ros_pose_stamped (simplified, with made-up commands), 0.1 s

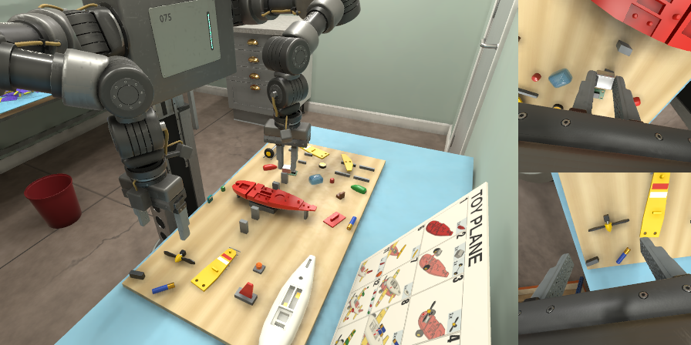R 416 -357 919, 0 0 -100, 97 25 0, 91. L 454 9 885, 0 0 -100, -94 -35 0, 24. Camera 883 -587 1364, -55 62 -56, 77 64 -4
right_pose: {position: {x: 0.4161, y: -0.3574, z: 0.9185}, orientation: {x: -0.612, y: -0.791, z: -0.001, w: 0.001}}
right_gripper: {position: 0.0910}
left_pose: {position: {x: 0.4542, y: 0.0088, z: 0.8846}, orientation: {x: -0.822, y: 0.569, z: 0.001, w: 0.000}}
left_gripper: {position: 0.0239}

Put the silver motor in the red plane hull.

right_pose: {position: {x: 0.4158, y: -0.3575, z: 0.9187}, orientation: {x: -0.612, y: -0.791, z: -0.001, w: 0.001}}
left_pose: {position: {x: 0.4241, y: -0.0467, z: 0.8855}, orientation: {x: -0.797, y: 0.604, z: -0.002, w: -0.003}}
left_gripper: {position: 0.0159}
